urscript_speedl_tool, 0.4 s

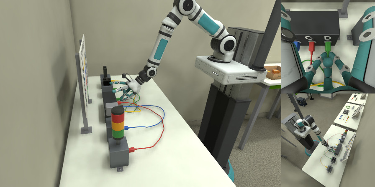R -96 546 988, -69 70 -17, 41 57 71, 88, tips 0 -125 122, 111 -36 130, 3 9 148, 12 -17 93, -11 0 148. Base. Camera 597, 2 46 89, 100 -5 0

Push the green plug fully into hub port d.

speedl(in_tool([0.000, 0.000, -0.001, 0.00, 0.00, 0.00]), a=5)
rq_move(104)
set_thumb([0.000, 0.000, 0.000])
set_index([0.000, 0.000, 0.000])
set_middle([0.029, 0.016, 0.007])
set_ring([0.000, 0.000, 0.000])
set_little([-0.028, -0.019, 0.008])
set_base([-0.001, 0.000, 0.000])
